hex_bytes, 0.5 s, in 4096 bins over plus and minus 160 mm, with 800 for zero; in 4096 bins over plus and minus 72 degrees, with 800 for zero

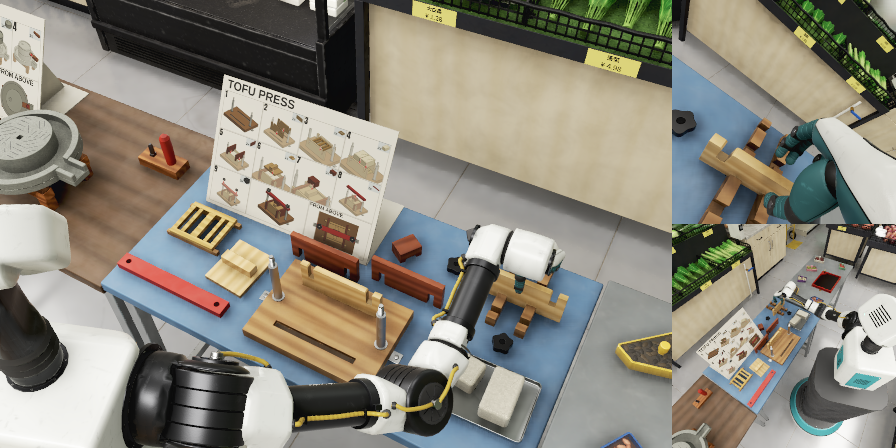R 315 1130 812, 0 100 0, 50 0 87, 42, tips 15 18 124, 24 76 126, 6 75 125, -10 40 66, -22 39 59. Base. Camera 1228, -3 76 65, 100 4 0

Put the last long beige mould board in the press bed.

7F98079348008008008F8800800800800800800800800800800800800800800800800800800
